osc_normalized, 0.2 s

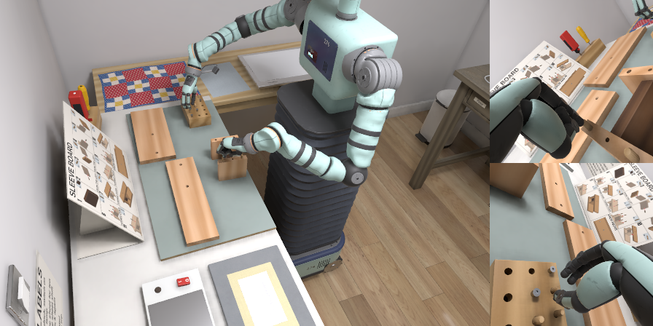R 461 -238 955, 0 0 -100, 72 69 0, 17, tips 13 24 104, 20 54 106, 6 55 105. L 440 116 989, 25 -25 -94, -83 45 -34, 0, tips 17 -37 68, 15 -39 104, 5 -37 63. Base. Camera 746 980 1867, -29 -65 -70, -93 36 5

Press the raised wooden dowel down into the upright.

[-0.002, 0.000, 0.001, 0.000, 0.000, 0.000, 0.56, 0.000, 0.000, 0.000, 0.000, 0.000, 0.000, 0.000, 0.000, 0.000, 0.004, -0.003, -0.020, 0.000, 0.000, 0.000, 1.00, 0.000, 0.000, 0.000, 0.000, 0.000, 0.000, 0.000, 0.000, 0.000, 0.000, 0.000, 0.000]
